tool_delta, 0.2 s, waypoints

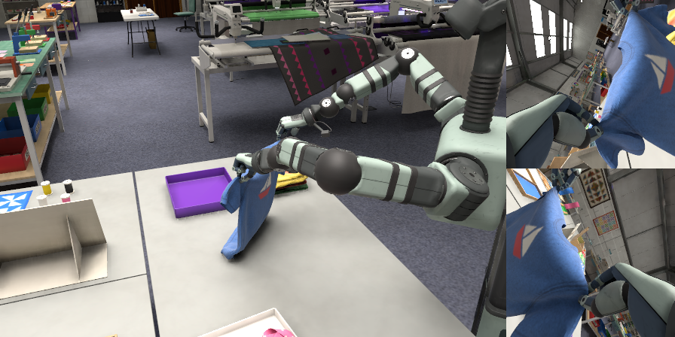R 82 576 1410, -43 88 21, -90 -40 -20, 0, tips 13 32 103, 14 44 104, 6 38 53, -8 36 47. L -53 576 1128, -43 88 21, 47 42 -78, 0, tips 14 -32 103, 14 -46 104, 6 -37 53, -8 -36 47. Base. Camera 893, -1 44 90, 100 3 0

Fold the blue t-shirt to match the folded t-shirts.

R511482507500500500500t502511496i501490496m500500500 L509517506t500489496i502511495m500500500r500500500 B500500500
